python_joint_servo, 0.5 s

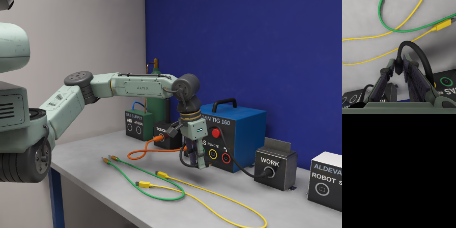R joints -43 108 82 110 -101 -84 -49, 710 -130 90, 19 -6 -98, 33 94 0, 21. Torso joints 595. Base. Camera 23 -722 450, 67 70 -22, 72 -69 0
arm.servo_j([-0.751, 1.887, 1.428, 1.913, -1.764, -1.463, -0.859])
arm.gripper.move(0.021)
torso.move(0.595)
base.move(0.000, 0.000, 0.000)

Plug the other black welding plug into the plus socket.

arm.servo_j([-0.632, 1.886, 1.544, 1.642, -1.718, -1.475, -1.008])
arm.gripper.move(0.000)
